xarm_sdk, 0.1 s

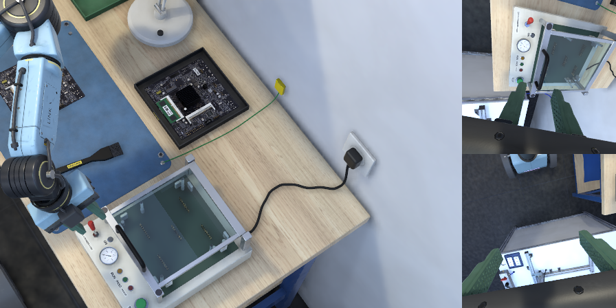R 421 10 557, 0 0 -100, 0 100 0, 110. L 353 474 270, 22 30 -93, 2 95 31, 36. Camera 854 347 1577, -32 30 -90, 57 82 6
right.set_servo_cartesian([421.3, 9.6, 557.0, 179.9, 0.0, 180.0])
right.set_gripper_position(850)
left.set_servo_cartesian([353.3, 474.3, 270.5, 161.3, 12.0, 174.9])
left.set_gripper_position(280)

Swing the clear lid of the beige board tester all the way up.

right.set_servo_cartesian([421.6, 9.2, 556.9, 179.9, 0.0, 180.0])
left.set_servo_cartesian([355.8, 486.3, 234.8, 154.7, 15.3, 172.3])
